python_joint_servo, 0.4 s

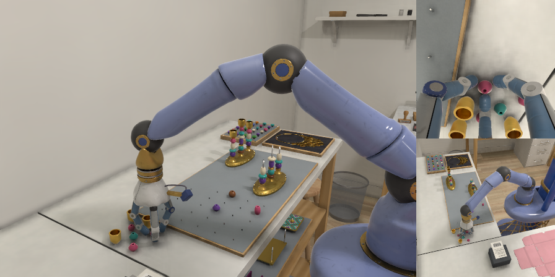R joints -14 47 8 78 -7 55 -53, 586 183 835, 0 0 -100, 23 97 0, 27, tips 0 -22 146, 18 10 147, -19 10 146. Torso joints 480. Base. Camera 92 715 1330, 50 -80 -33, -85 -53 0
arm.servo_j([-0.251, 0.826, 0.137, 1.362, -0.126, 0.961, -0.921])
arm.gripper.move(0.027)
arm.move_thumb(0.000, -0.022, 0.146)
arm.move_index(0.018, 0.010, 0.147)
arm.move_middle(-0.019, 0.010, 0.146)
torso.move(0.480)
base.move(0.000, 0.000, 0.000)

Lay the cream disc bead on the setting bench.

arm.servo_j([-0.248, 0.783, 0.143, 1.346, -0.122, 1.019, -0.924])
arm.move_thumb(0.000, -0.022, 0.147)
arm.move_index(0.019, 0.011, 0.147)
